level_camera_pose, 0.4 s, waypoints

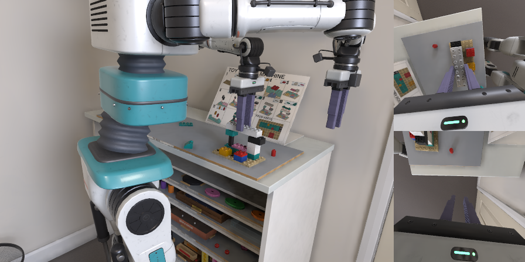R 437 234 872, -1 100 0, 77 0 64, 26. L 172 279 949, 0 100 0, -71 0 -71, 30. Base. Camera 395, 1 30 95, 100 -5 0
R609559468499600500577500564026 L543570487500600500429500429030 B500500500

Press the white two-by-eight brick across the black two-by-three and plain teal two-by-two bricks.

L543573487500600500430500429000
